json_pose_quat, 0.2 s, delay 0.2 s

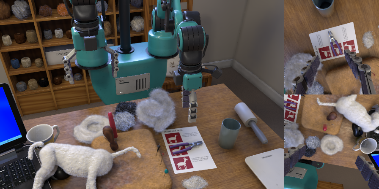R 469 -224 290, 0 0 -100, 0 -100 0, 116. L 563 64 171, 1 9 -100, 98 -18 -1, 65. Camera 1139 -282 704, -77 25 -58, 30 95 0
{"right": {"position": [0.469, -0.224, 0.290], "rotation": [0.000, 1.000, 0.000, -0.001], "gripper": 0.116}, "left": {"position": [0.563, 0.064, 0.171], "rotation": [0.031, -0.767, -0.640, -0.031], "gripper": 0.065}}

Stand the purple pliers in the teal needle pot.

{"left": {"position": [0.569, 0.021, 0.081], "rotation": [0.034, -0.707, -0.706, -0.030]}}
